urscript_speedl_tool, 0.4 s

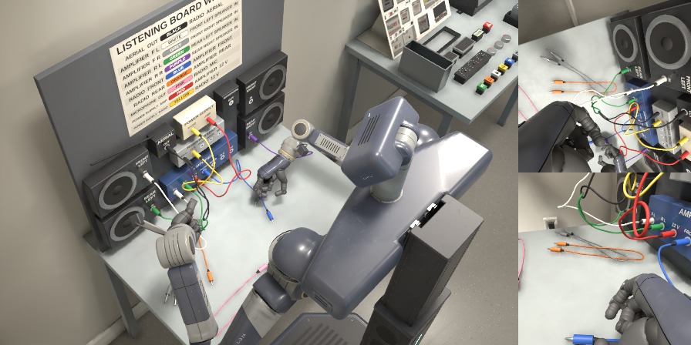R 68 1509 1081, 5 81 -59, -98 -6 -17, 13, tips 17 27 106, 17 66 107, 7 43 74, -10 40 67, -21 39 59. L -144 1165 805, 30 15 94, 38 -93 3, 12, tips 18 -28 106, 18 -67 108, 7 -44 74, -10 -40 66, -21 -39 59. Base. Camera 1571, 2 79 62, 100 -2 0

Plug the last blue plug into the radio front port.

speedl(in_tool([-0.029, -0.003, 0.038, 0.06, -0.17, -0.22]), a=5) # right
rq_move(221) # right
set_thumb([0.000, 0.000, 0.000]) # right
set_index([0.000, 0.000, 0.000]) # right
set_middle([0.000, 0.000, 0.000]) # right
set_ring([0.000, 0.000, 0.000]) # right
set_little([0.000, 0.000, 0.000]) # right
speedl(in_tool([0.000, 0.000, 0.000, 0.00, 0.00, 0.00]), a=5) # left
rq_move(223) # left
set_thumb([0.000, 0.000, 0.000]) # left
set_index([0.000, 0.000, 0.000]) # left
set_middle([0.000, 0.000, 0.000]) # left
set_ring([0.000, 0.000, 0.000]) # left
set_little([0.000, 0.000, 0.000]) # left
set_base([0.000, 0.000, 0.000])
